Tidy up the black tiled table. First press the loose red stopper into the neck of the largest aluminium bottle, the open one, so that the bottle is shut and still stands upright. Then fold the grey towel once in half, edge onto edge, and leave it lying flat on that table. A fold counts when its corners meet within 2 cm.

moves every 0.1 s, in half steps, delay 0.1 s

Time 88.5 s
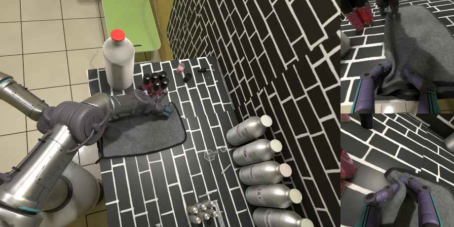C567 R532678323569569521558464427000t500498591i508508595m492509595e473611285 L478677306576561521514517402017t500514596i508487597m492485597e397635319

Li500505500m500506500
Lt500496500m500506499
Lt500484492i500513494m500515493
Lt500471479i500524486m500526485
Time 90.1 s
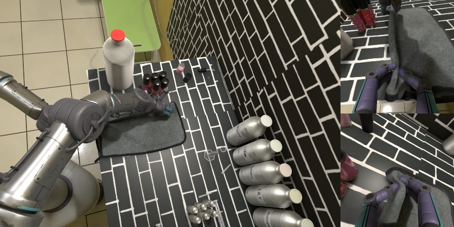C567 R532674323569569521558463428000t500498591i508508595m492508595e472609286 L478674306576561522516515402002t500507594i508494595m492492595e397635320

R504454501496496499500t500513493i500485493m500485493 L501456503487490495500t500471471
R502448505496496499500t500509496i500488495m500488495 L500450506483486495500
R501444507494496498500 L500444511481484494500m500527481
R498442510495496496500t500510495i500487494 L499442513480484492500
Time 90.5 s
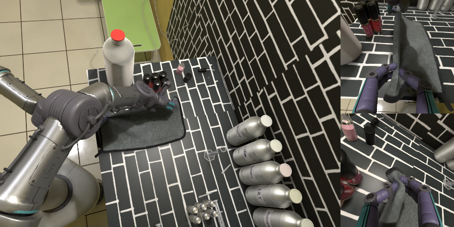C567 R533664324570569521560461430000t500497592i508508596m492509596e472600286 L479664307576561522525502403001t500506594i508495595m492493595e396632322

R499440513495494496500m500487494 L497440514478482491500
R500438511494494498500i500486494 L497438514477482493500e492490510
R500438511494496498500t500511494 L498440514477482493500
R498442510495496496500 L498442514478482491500
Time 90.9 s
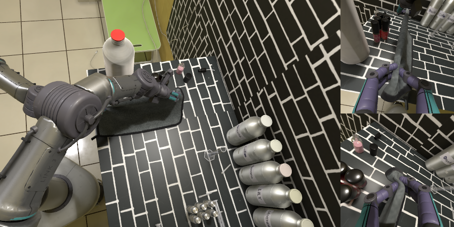C567 R533651327570568521561456434000t500497592i508508596m492509596e473590284 L478651310577560522538485409000t500506594i508495595m492494595e395629325

R499446508495494496500m500486494 L497446512480484492500
R500460506494496498500i500486493 L497460507485488494500
R500476504 L498476506491492496500
R501488503t500512494 L500488504
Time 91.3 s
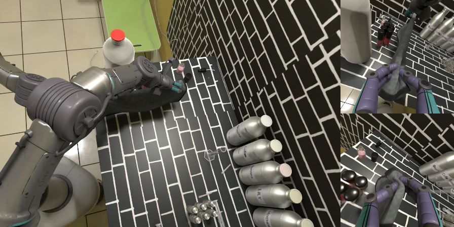C567 R533641328571567520562453438000t500497592i508508596m492508596e474583282 L478641313578559522546471416000t500506593i508496595m492494595e395626326

hold
Rm500486493
Rt500512493i500485493
hold
